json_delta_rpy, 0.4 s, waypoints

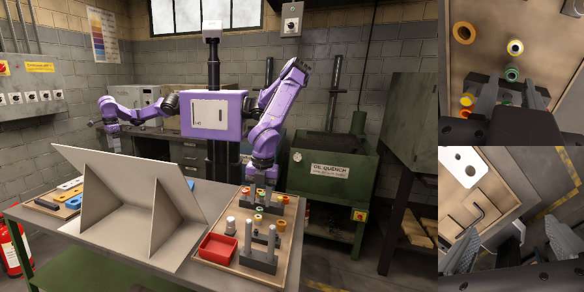R 331 -432 102, -1 0 -100, -52 -85 0, 94. L 534 333 63, 0 0 -100, 0 -100 0, 36. Base. Camera 1188 419 453, -90 -31 -30, -33 95 -1

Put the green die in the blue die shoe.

{"right": {"position": {"x": 0.2, "y": -0.1, "z": -0.1}}, "left": {"position": {"x": -0.3, "y": -0.2, "z": -23.3}}, "base": {"forward": 0.1, "left": 0.0, "turn_left": 0.0}}
